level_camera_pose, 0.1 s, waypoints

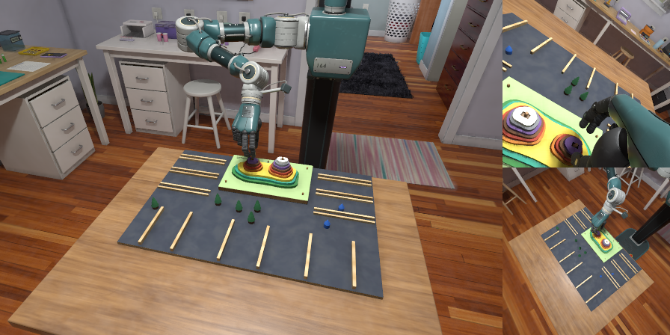R 6 547 822, 6 100 -2, -29 0 -96, 35, tips 15 22 124, 24 72 125, 7 72 126, -10 40 66, -22 39 60. Camera 667, 0 60 80, 100 0 0
R501637455506600498471500404035t500500500i500500500m500500500r500500500l500500500

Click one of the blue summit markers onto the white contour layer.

R501636455506600498472499404035
